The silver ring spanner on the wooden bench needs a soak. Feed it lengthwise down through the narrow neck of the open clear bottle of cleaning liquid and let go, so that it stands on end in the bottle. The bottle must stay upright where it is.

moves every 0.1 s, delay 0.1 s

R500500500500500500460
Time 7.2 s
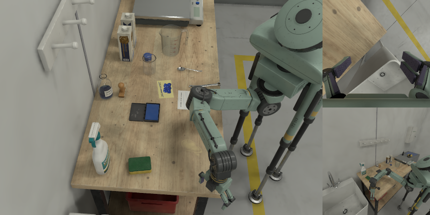C550 R557790378500600500566500425120e545751465

R498496500499500502460
R494490501497500505460
R488480503494501511460
R482470504492503517460
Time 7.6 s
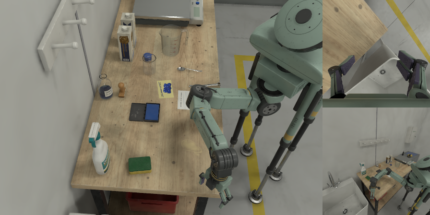C550 R554786378492600495566502425097e545748467

R476459505488505522460e508469525
R471450505485507526460e506475527
R467444506483509528463e504483526
R466443506481511528500e502492521
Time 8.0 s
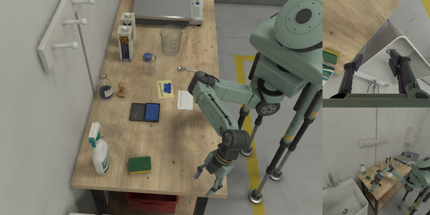C550 R543766380458588478557506418061e547738477

R465441507479512527500e502494520
R467441508479513525500e499500516
R468440510477514524500e499501513
R469440512475515523500
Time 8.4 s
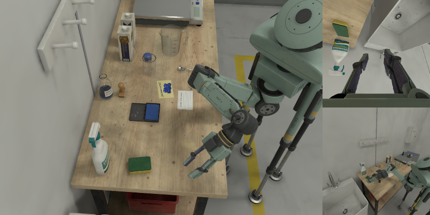C550 R529741383426557465539495408042e547737485

R472440514474514521500e498504510
R473439517473514520500e497505507
R475442521472514518500e499502508
R478444524472514517500e500500508
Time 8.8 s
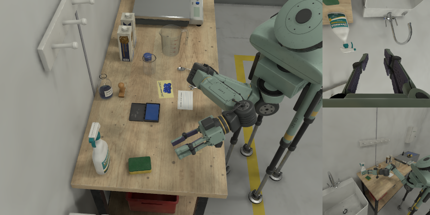C550 R519719388410525466527471408042e547738488

R482446528471514516500e496509501
R483449531469514516500
R485454535469514515500
R490457538470513514500
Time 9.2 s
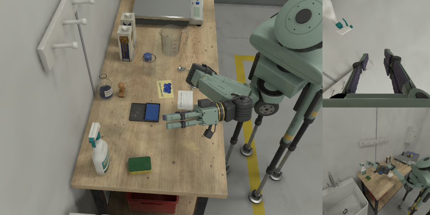C550 R510694402402490483519436426042e546740490

R493461542469514513500e501498502
R494469544469514511500e500500499
R497474548468515511500e496509492
R500481550468515509500e494513488
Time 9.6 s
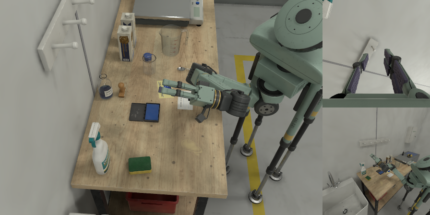C550 R508680421404473511520412458042e545741489

R503489549470515507500e493516484
R505494547472514506500e490527473
R506500545473514504500e489543453
R506509550471516501500e494551437
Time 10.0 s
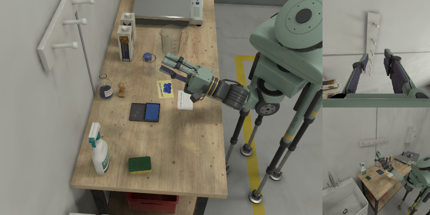C550 R510675441411477540522403494042e542752478

R508519554470517499500e502544437
R510527558469519496500e510532439
R511533557470518493500e514519448
R511539553471517490500e517510454
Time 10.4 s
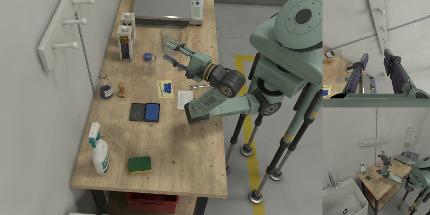C550 R513685465423505563519407531042e545766454

R511544552472516487500e518506459
R510548547475513485500e518500465
R510550544476511484500e516496473
R510552541477509483500e515492478
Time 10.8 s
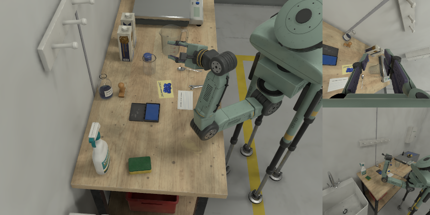C550 R517704487440545567510422561042e552767440

R510552539478507482500e513488483
R511553537479505482500e514485484
R512555536480504482500e519479481
R512557534481502483500e523473480
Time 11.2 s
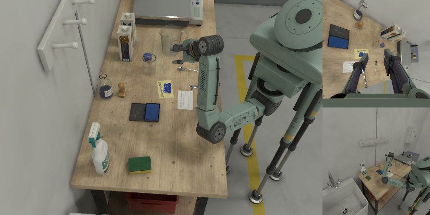C550 R522726504461576552499443582042e559760433

R513556531482501484500e523467485
R515557530482500485500e523460491
R517559528483499485500e515464501
R519558525485498487500e501479511
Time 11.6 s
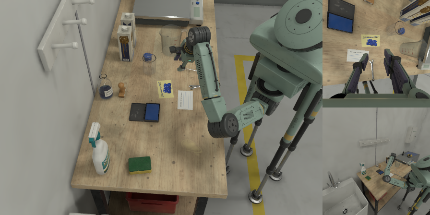C550 R527747516478592533490464593042e566749429

R521558524485499488500e489492518
R524557523486499490500e485497521
R526553521487499492500e484499522
R525547517489499494500e483505520
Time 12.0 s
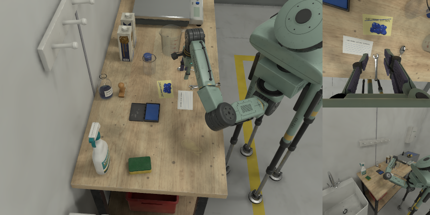C550 R537773527495599510484489598042e562743438

R521538513491500495500e484508518
R516527509494500497500
R510516505496500499500
R505508502
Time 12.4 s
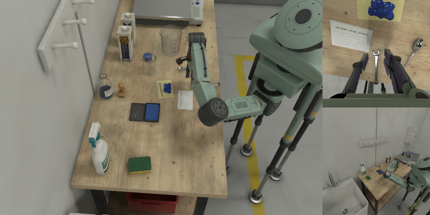C550 R544785531499600501484499599042e557745443

R501503500500500499500
hold
R500499500
hold
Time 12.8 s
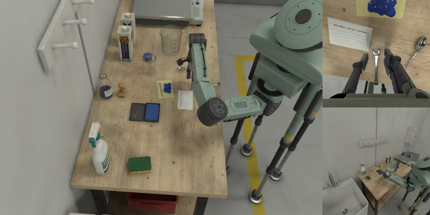C550 R545786531500600500484500599042e556745444

hold
R500504500
R501510501
R501516501
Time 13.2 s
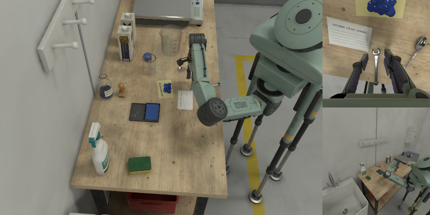C550 R545788532500600500484500599042e556746444

R501520501
R501520501e498507498
R501517500
R500511500
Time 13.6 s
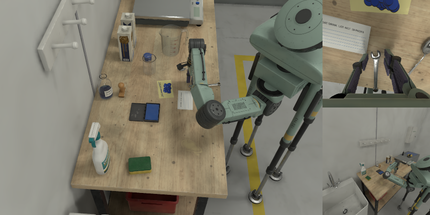C550 R545796532500600500484500599042e555749443

R500506500
hold
hold
R500500500500500500460
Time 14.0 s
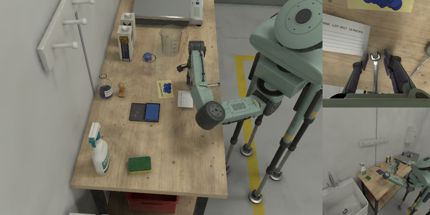C550 R545797532500600500484500599042e555750443

R500500500500500500460
R500500500500500500460
R500500500500500500463
hold
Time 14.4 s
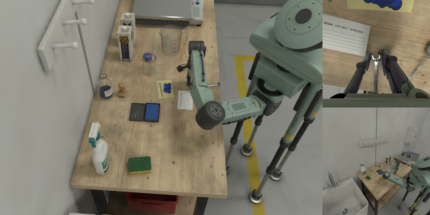C550 R545798532500600500484500599029e555750443

hold
R500499500
R500496500
R500490500
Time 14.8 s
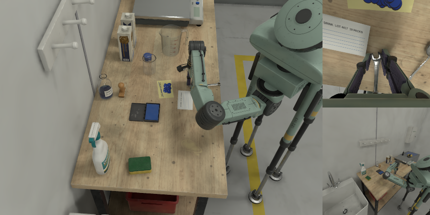C550 R545797532500600500484500599028e555750443

R500480500
R500472500e504486503
R500467500e505483504
R500467500e505483505
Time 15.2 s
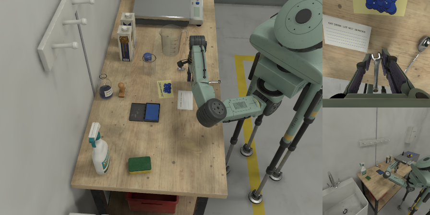C550 R545788532500600500484500599028e556747444

R500472500
R500480500
R500490500
hold
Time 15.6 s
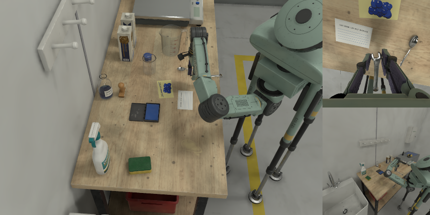C550 R545778532500600500484500599028e557741446

hold
R499499500
R494497500500500502500
R488493499501500504500
R480488498502500507500
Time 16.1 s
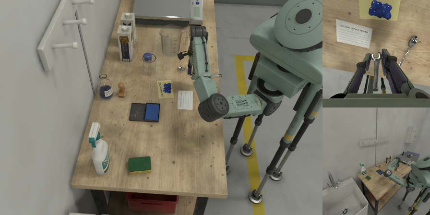C550 R544777532498600500484500599028e557741446

R471483496502500511500
R461477495503500515500e508490496
R453471495503499518500e509489495
R450468494504499519500e509490496
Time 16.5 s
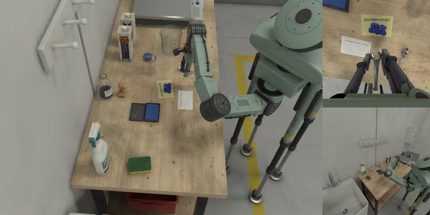C550 R530769530481598503484494599028e560738444

R448467494504498521500e508491496
R446465493503498522500
R447464493503497523500e498504499
R446464492503496523500e496506501
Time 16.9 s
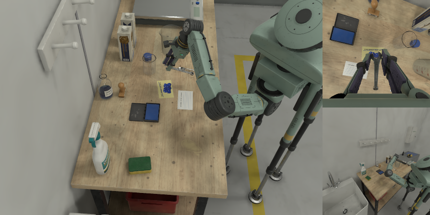C550 R508755527454588506485486598028e562736443

R446463492503496524500e494508502
R447462492502495525500e493507504
R447461492501494525500e490511507
R447463492499493525500e489511510
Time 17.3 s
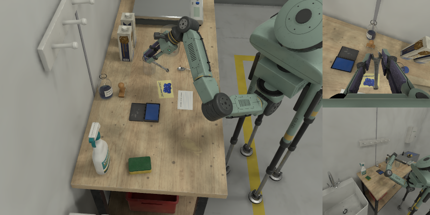C550 R486739523427568504484478596028e558739445

R446463491498492526500e486514513
R448467492496492526500e488509514
R447470493493491526500e487510517
R448479494489491524500e486510520
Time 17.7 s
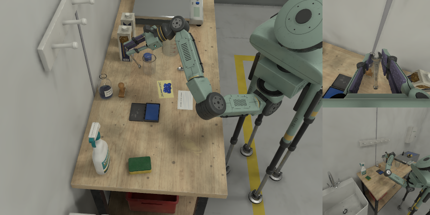C550 R464725518408539491481477596028e553743452

R451490497486491520500e487508522
R458500499485493514500
R465506501486495509500
R475508502490496505500
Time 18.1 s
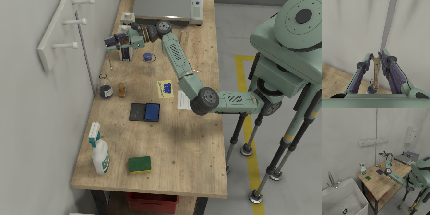C550 R445721516404514475474491596028e548745460

R483508502493498503500
R492505502496499501500
hold
hold
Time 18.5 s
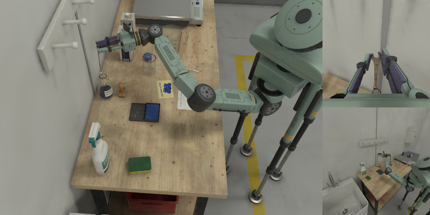C550 R439724516405508471471499596028e547746464

hold
R501501501
R502501502
R503502503
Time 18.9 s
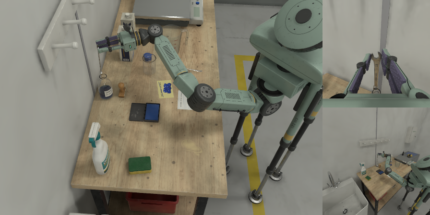C550 R439724517405508471471499596028e547746463

R503504503
R502507502
R501509501
R500513500
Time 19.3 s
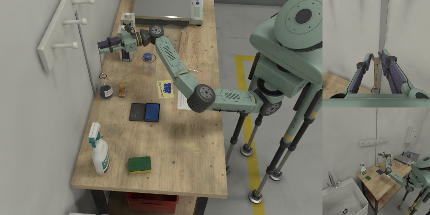C550 R440726518405508471471499596028e547747463

R499517500
R499524500
R499528499
R499533500
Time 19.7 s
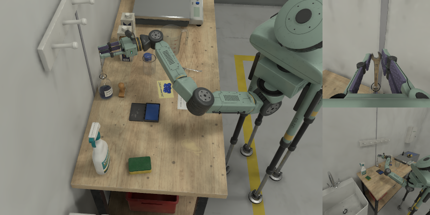C550 R440736518405508471471499596028e546752461

R499536500
R499537500
R499536499e498515495
R499529499e499511496
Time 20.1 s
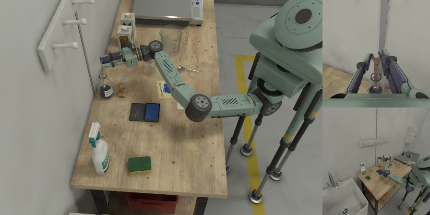C550 R439751518405508471471499596028e544759459

R500524500
R500518501
R499514500
R499509500
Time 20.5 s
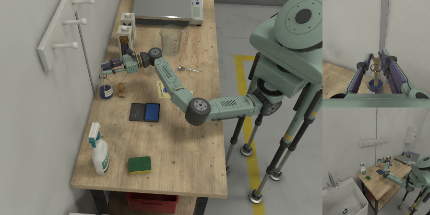C550 R439759518405508471471499596028e544763458

R500506500
hold
hold
hold
R500500500500500500528
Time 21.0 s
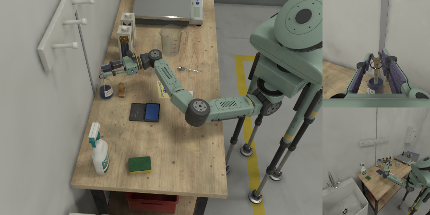C550 R439761518405508471471499596028e544764458

hold
hold
hold
hold
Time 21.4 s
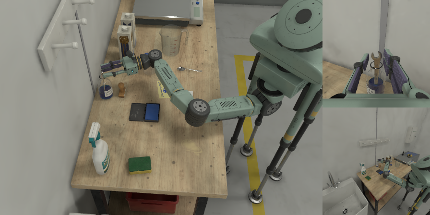C550 R439761518405508471471499596043e544764458

hold
R502499501
R507498502
R515495504
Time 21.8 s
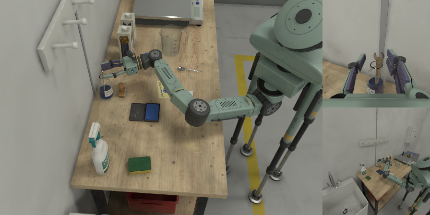C550 R440761518405508471471499596056e544763458

R524491506
R531487508
R536483510
R534481509
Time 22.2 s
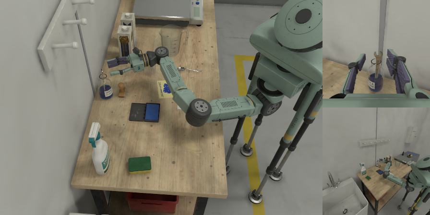C550 R450757521404508472472499596056e545760456

R531482508
R521487506
R510493503
hold
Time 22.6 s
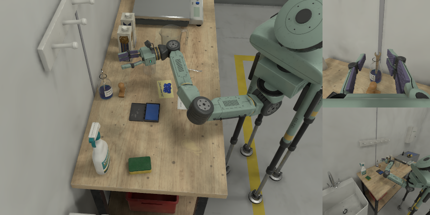C550 R461750524404508472471499596056e546757456

hold
hold
hold
hold
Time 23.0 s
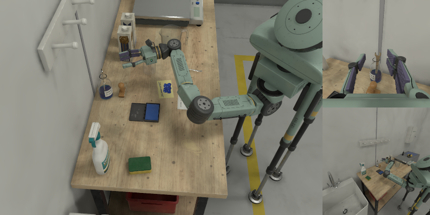C550 R462750524405508471471499596056e546757456

hold
hold
hold
hold
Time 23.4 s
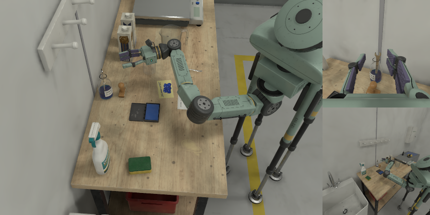C550 R462750524405508471471499596056e546757456

done
